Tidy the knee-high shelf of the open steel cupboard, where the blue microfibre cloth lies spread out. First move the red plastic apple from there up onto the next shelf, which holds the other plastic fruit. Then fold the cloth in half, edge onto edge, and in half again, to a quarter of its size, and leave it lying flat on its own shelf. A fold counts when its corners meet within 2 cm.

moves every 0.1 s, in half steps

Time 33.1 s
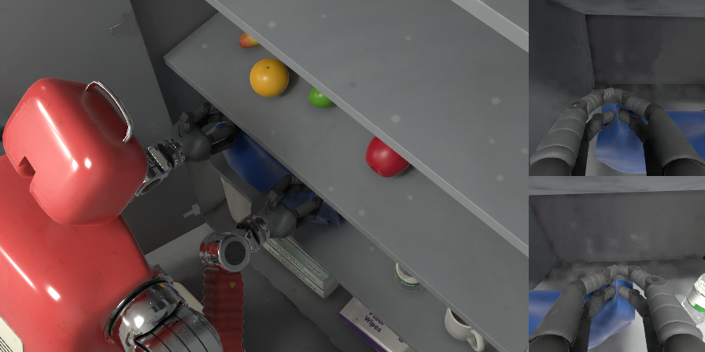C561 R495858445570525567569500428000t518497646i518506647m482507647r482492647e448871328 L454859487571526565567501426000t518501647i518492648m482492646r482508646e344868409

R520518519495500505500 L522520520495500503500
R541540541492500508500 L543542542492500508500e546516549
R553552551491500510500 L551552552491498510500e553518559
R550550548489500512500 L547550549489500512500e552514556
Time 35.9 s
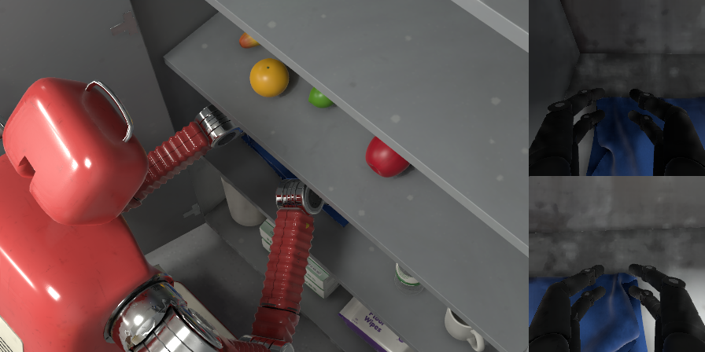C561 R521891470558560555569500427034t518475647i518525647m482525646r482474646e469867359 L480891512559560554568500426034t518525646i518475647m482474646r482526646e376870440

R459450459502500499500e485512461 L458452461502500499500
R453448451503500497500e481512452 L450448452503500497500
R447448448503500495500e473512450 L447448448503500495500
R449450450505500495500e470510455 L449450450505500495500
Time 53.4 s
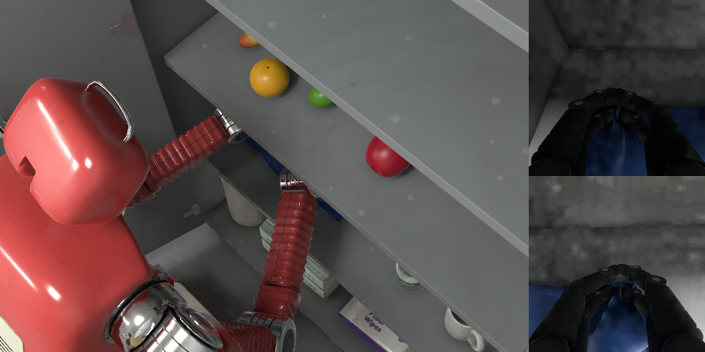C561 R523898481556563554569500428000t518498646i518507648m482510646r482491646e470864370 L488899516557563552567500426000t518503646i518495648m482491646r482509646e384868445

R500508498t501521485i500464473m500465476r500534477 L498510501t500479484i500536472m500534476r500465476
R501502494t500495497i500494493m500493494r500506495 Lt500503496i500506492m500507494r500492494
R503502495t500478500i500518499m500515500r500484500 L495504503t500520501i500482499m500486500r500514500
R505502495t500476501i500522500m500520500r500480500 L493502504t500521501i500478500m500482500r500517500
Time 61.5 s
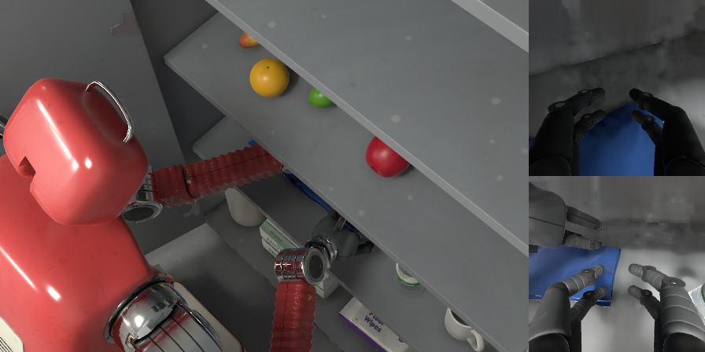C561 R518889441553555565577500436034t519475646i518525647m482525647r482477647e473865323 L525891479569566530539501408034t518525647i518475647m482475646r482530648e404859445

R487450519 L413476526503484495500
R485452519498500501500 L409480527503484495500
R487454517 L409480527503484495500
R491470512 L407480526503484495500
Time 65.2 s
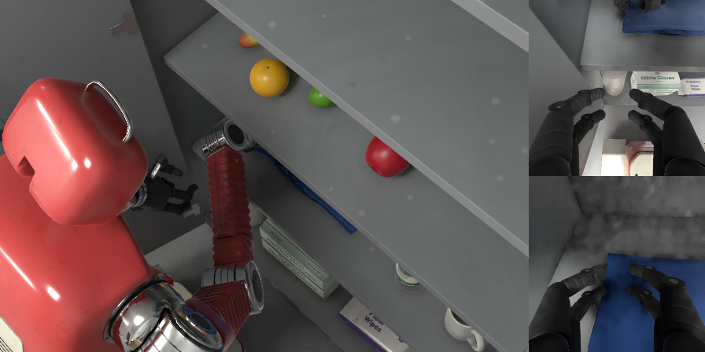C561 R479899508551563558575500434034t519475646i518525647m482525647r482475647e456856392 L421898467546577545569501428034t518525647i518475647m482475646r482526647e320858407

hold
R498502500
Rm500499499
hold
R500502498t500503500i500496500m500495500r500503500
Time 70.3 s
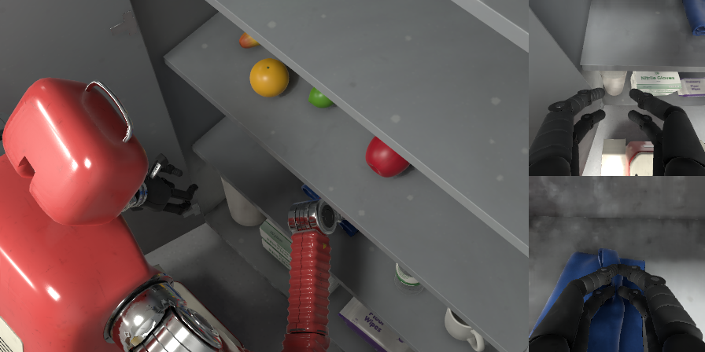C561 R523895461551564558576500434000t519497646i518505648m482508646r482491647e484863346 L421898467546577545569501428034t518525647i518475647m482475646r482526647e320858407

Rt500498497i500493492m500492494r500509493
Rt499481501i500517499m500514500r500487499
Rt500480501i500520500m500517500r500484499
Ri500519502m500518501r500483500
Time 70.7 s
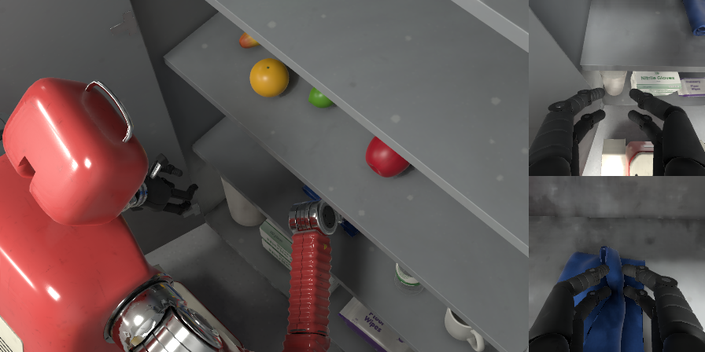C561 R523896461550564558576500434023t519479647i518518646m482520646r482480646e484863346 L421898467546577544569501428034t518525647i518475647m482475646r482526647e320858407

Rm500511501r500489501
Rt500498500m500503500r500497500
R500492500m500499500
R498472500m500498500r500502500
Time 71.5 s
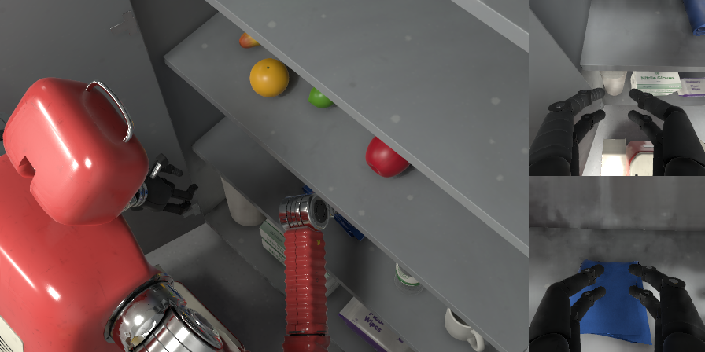C561 R519881458552561559575500434034t519475647i518525647m482525647r482475646e486862344 L421898467546577544569501428034t518525647i518475647m482475646r482526647e320858407

R443452463511506490500e467514467
R461472476
R486488490
hold
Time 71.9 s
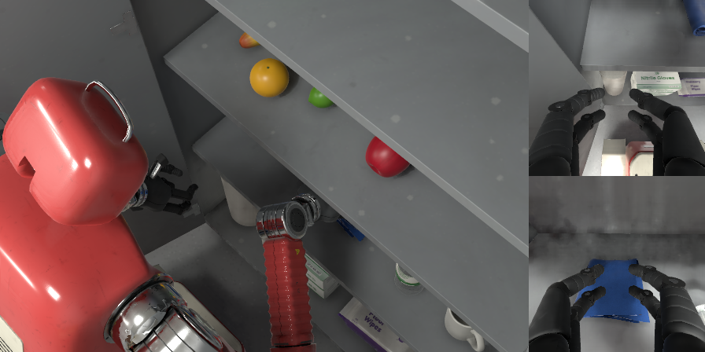C561 R512877454556557560573500432034t519475647i518525647m482525647r482475646e481864340 L421898467546577544569501428034t518525647i518475647m482475646r482526647e320858407

R500498500
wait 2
R502526532497494503500
R505554561492490506500
R506564565492490506500e509496554
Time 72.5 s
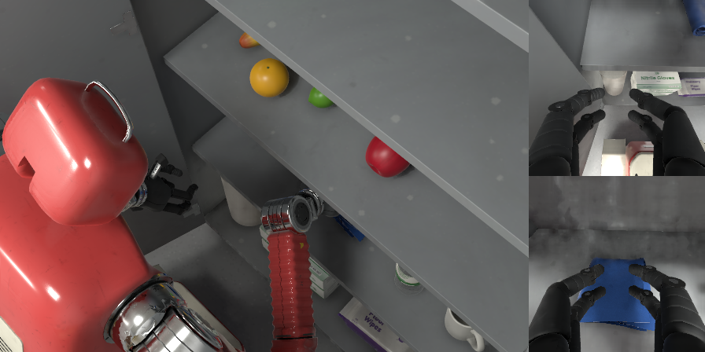C561 R513883461552560560576500435034t519475647i518525647m482525647r482475646e481864345 L421898467546577544569501428034t518525647i518475647m482475646r482526647e320858407

R504558557492490506500
R505550538
R505540520500496502500
R504534507
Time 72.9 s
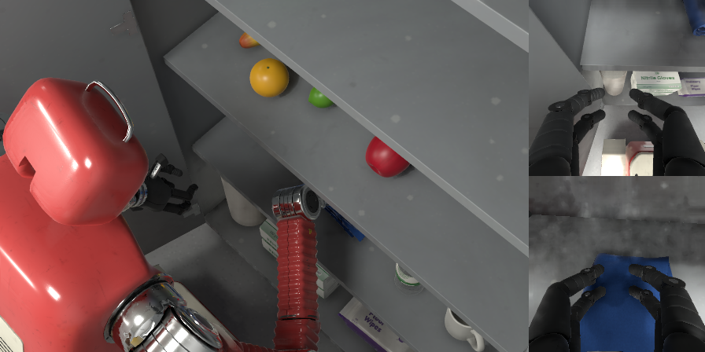C561 R514893469548564560579500438034t519475647i518525647m482525647r482475646e482864352 L421898467546577544569501428034t518525647i518475647m482475646r482526647e320858407

R502528507
R483516516e489502518
R464506528500502500500e480502530
R452502535r500498501e472504538
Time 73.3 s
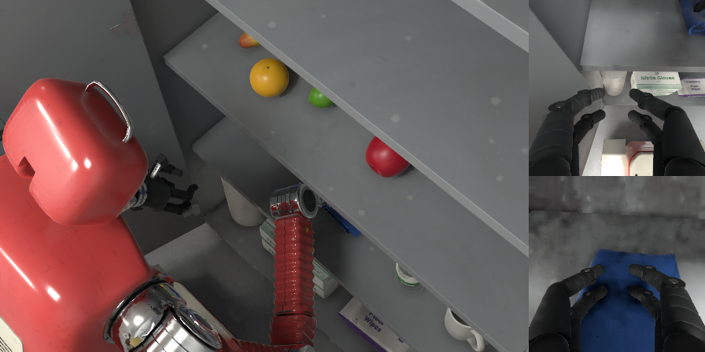C561 R511898474548563561579500438034t519475647i518525647m482526647r482477646e479864356 L421897467546577545569501428034t518525647i518475647m482475646r482526647e320858407

R450502535m500499500
R452502535r500497501
R452502535500502502500
R452502535m500498500r500496502e469500540
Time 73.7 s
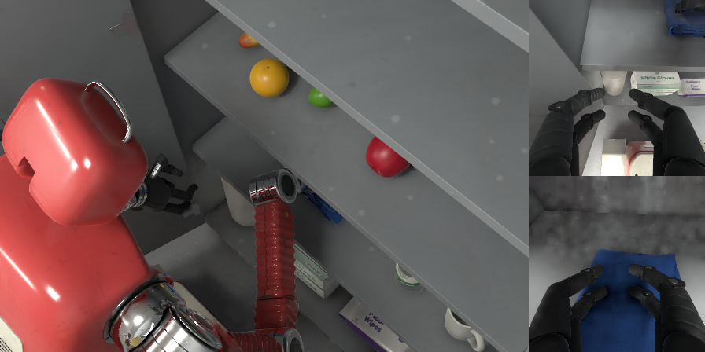C561 R502898481548564560578500438034t519475647i518525647m482526647r482477646e472865364 L421898467546577545569501428034t518525647i518475647m482475646r482526647e320858407

R450502535500502500500e472498538
R450502535r500495502e469498540
R450502535500502500500e467496539
R450502535
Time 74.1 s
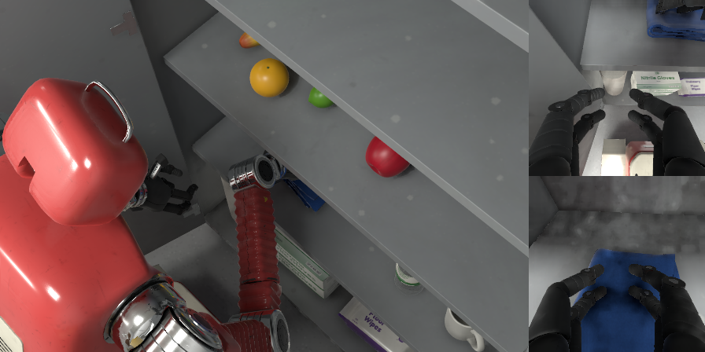C561 R492898489549563560577500437034t519475647i518525647m482525647r482476647e466864372 L421898467546577545569501428034t518525647i518475647m482475646r482526647e320858407

R454502534500502502500r500495501
R472502520
hold
R498504500
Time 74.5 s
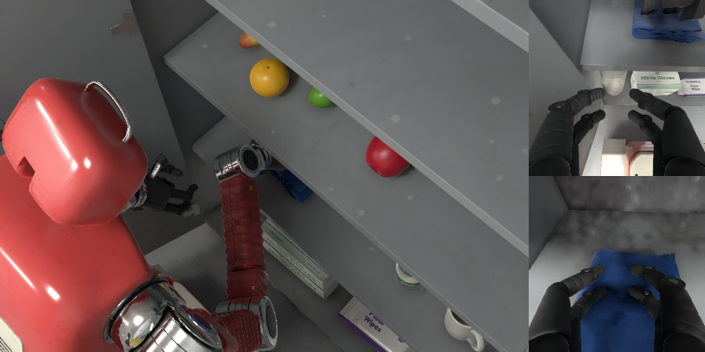C561 R485898494549564559577500436034t519475647i518525647m482525647r482475647e462863377 L421898467546577545569501428034t518525647i518475647m482475646r482526647e320858407

Rr500496500
R499498498
R501478494498498500500
R507456489498492501500t500498500i500502500m500501500r500494500e523500489
R511458482498482501500t500495500i500506500m500506500r500492500e542500473
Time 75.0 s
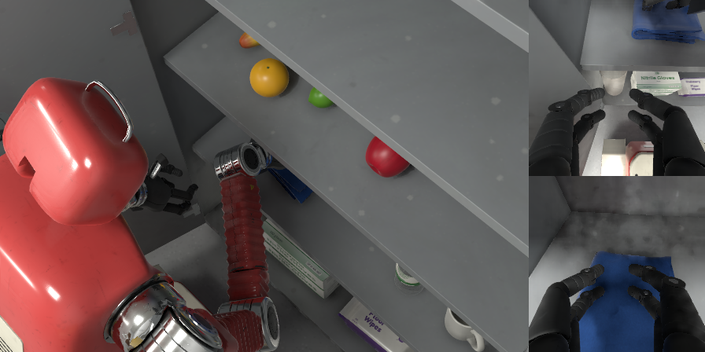C561 R485895493548564559578500437034t519475647i518525647m482524646r482473647e464863376 L421898467546577544569501428034t518525647i518475647m482475646r482526647e320858407

R512472476497472503500t500492500i500509500m500510500r500493500e553500462
R512488476497466505500r500496500e558498457
R512494478497466505500r500499500e560494459
R512496476497466505500e564488460
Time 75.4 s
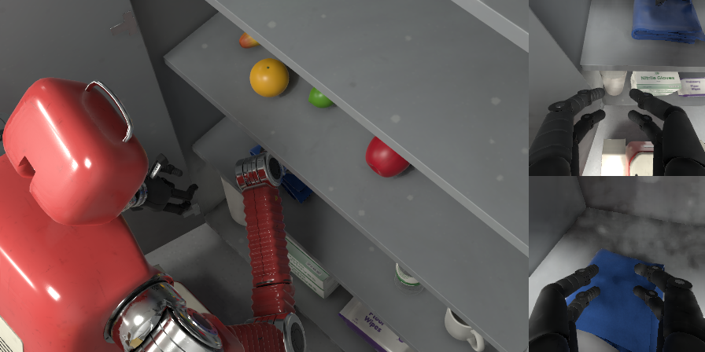C561 R488891488531567567591501458050t519467647i518533647m482533647r482466647e476863368 L421898467546577544569501428034t518525647i518475647m482475646r482526647e320858407

R512496476497466505500 L503494503
R512498476497466505500 L532478518505502495500
R512500476497464503500 L563462535509502490500e548532531
R510502476495466505500 L579458540509502488500e563538538
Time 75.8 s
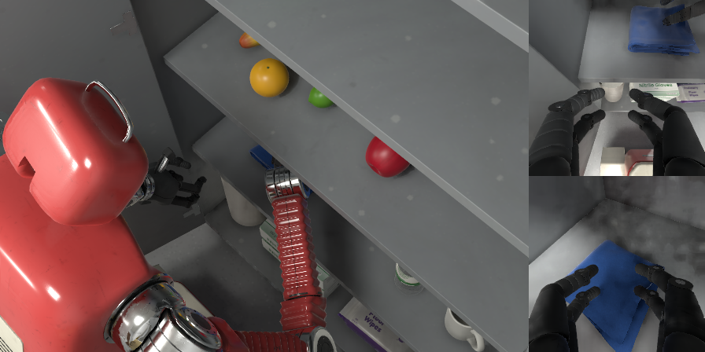C561 R490891483511570571598503482051t519467647i518534647m482534647r482466647e489859360 L429893471549574547568500427034t518525647i518475647m482475646r482526647e325862411

R512498476495466505500 L580464543511504488500
R512498476497466505500 L584474544509504490500
R512500476497466505500 L588486543506502493500e582528541
R512500478497466505500 L591498541505502495500e584524544
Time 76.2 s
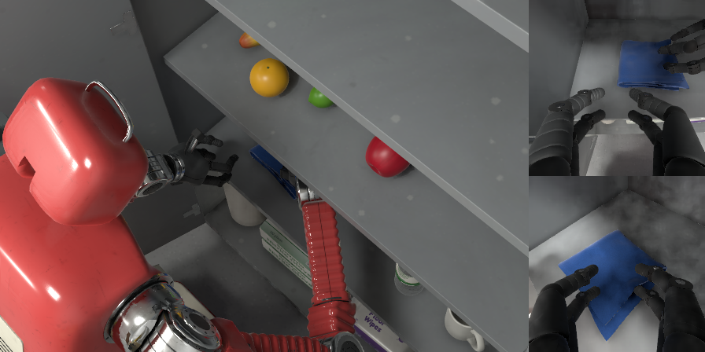C561 R492891478491572569600506507051t519467647i518534647m482534647r482466647e500852355 L447888481555567550567500426034t518525647i518475647m482475646r482526647e342869419

R512500478497466505500 L589508539503502495500e579518540
R512500478495466505500 L579516532503502497500
R512498478495464505500 L568522525
R510498478495464505500 L546528516
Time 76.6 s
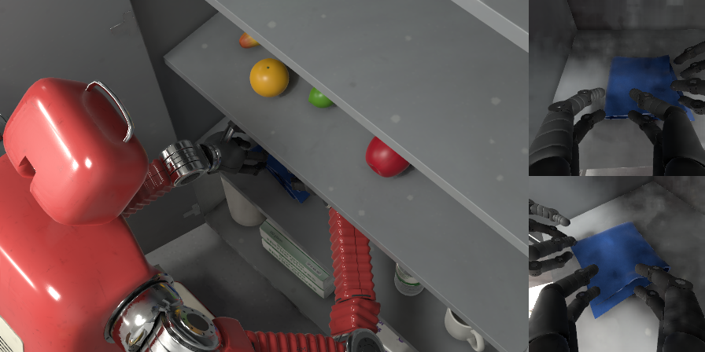C561 R494892473471574561594510532051t519467647i518534647m482534647r482466647e508845355 L465892488557565551566501425034t518525647i518475647m482475646r482526647e358872426

R509498480497468505500 L525528508
R505496487499480504500 L516528504
L514526501
L506514500
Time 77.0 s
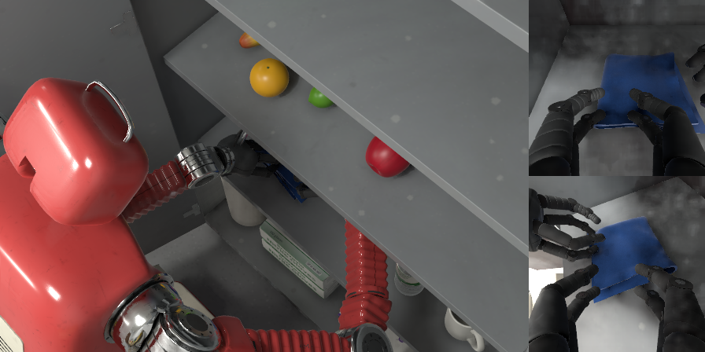C561 R495892470460573555588513546051t519467647i518534647m482534647r482466647e510843356 L470898489557564551566501425034t518525647i518475647m482475646r482524646e362872426

L500506500r500501500
hold
R500498500 Lm500500501
R500498502t500498500i500502500m500502500r500499500 Lr500502501
R498502508500498498500t500496500i500504500m500504500r500497500 Lr500503501
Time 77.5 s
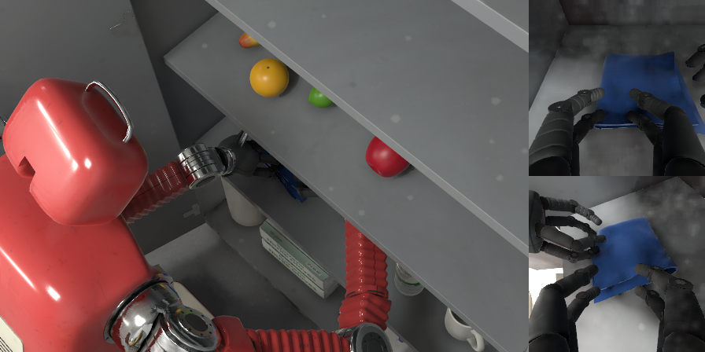C561 R495892470460573555588513546053t519466647i518534647m482535647r482466647e510843356 L470898489557564551566500425034t518525647i518475647m482475647r482524646e362872426

R496508516
R495510519500498498500r500497500 Lm500499500
R498510518500496498500m500501500e497496520
R499510510 Lr500503502
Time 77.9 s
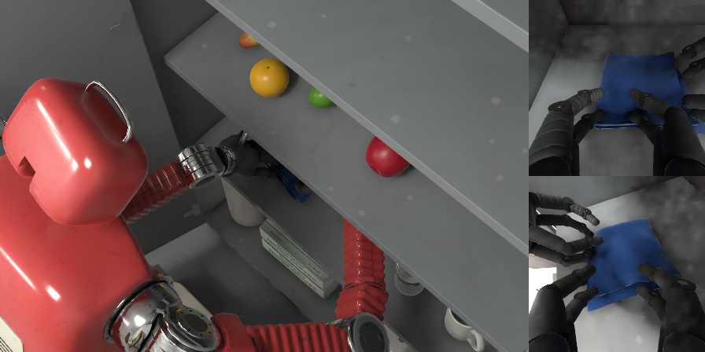C561 R494895474460574554587511548058t519463647i518537647m482537646r482463647e509843361 L470898489557564551566500425034t518525647i518475647m482475646r482524646e362872426

R499512504
R498514500 Lr500504502
R498514500
R498516500
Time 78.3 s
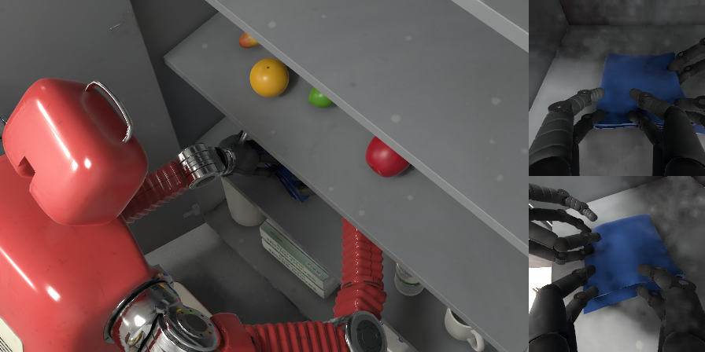C561 R494898474460574554587511548058t519463647i518537647m482537646r482463647e508844362 L470898489557564551566500425034t518525647i518475647m482475646r482524647e362872426

R498514500
R498510500 Lr500504501
Lm500498501
Rm500502501
Lr500505501
hold
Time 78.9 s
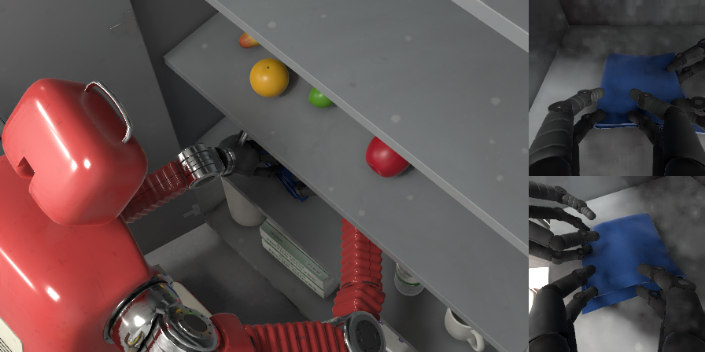C561 R494899475461574555587510548058t519463647i518537647m482536646r482462647e507844362 L470898489557564551566500425034t518525647i518475647m482475647r482524647e362872426

R499508498500500500500m500503502
R497506497501500496500r500501500
R495504497501500494500t500498500i500502500m500505502r500499500
R495506497501498496500m500506501
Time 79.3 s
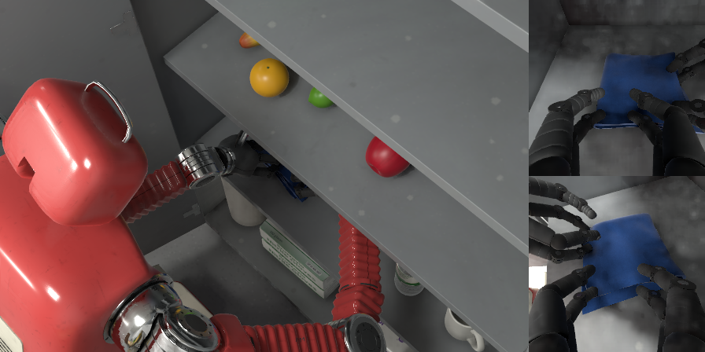C561 R494899474463574556587507548060t519462647i518538647m482537647r482463646e507844361 L470898489557564551566500425034t518525647i518475647m482475647r482525647e362872426

R497506495500496498500m500506501r500498500
R497504495500494500500t500498500i500502500m500508500r500496500 Lr500505501
R495504495r500495500
R497506495500496500500t500497500i500503500m500509500r500492500
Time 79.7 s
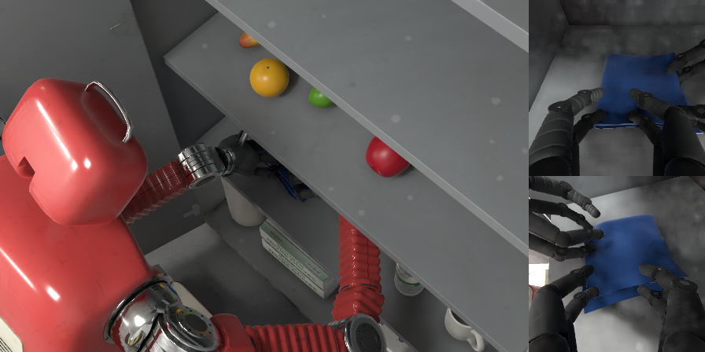C561 R493899474462574555586506551064t519460647i518540647m482540647r482463646e507844360 L470898489557564551566500425034t518525647i518475647m482475647r482525647e362872426

R498506493500494500500t500498500i500502500m500507500
R496504493t500496500i500504500m500510500r500489500
R497504495500496500500m500510500r500488500
Rm500510500r500488500
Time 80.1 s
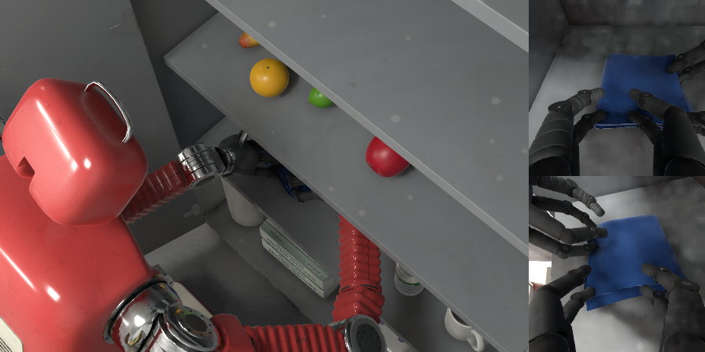C561 R493899473460574555584505554071t519456647i518543647m482544647r482457646e507844360 L470898489557564551566500425034t518525647i518475647m482475647r482525647e362872426

R499504498
Rr500492501
R500504498r500495501
Rr500498501
Rm500505500r500502500
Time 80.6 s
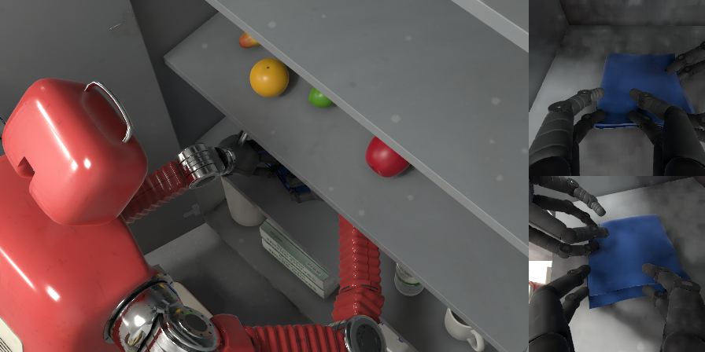C561 R492899473460574555584505554072t519456647i518544647m482547646r482449647e507844360 L470898489557564551566500425034t518525647i518475647m482475647r482525647e362872426

Rm500504500r500504500
R502500499m500503500r500505500
R505486495r500505500 Lm500497500
R512476495501502496500m500502501r500505500
R522476493508502485500m500500501
